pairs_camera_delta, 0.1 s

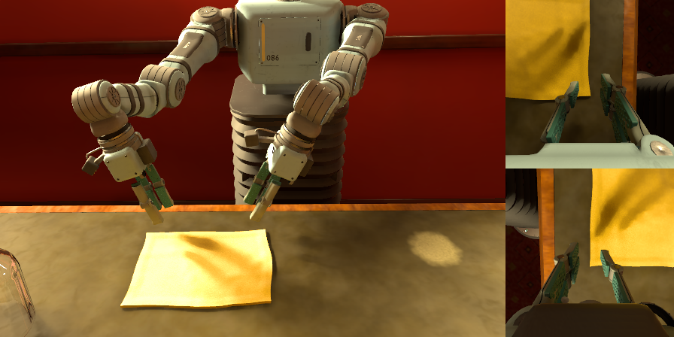R -184 76 812, 33 81 48, 2 50 -87, 37. L 10 70 810, -42 78 46, -2 -51 86, 37. Camera 1271, -2 -89 -45

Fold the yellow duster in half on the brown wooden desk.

R: position x=+0 y=+11 z=+6 | L: position x=+0 y=+11 z=+5
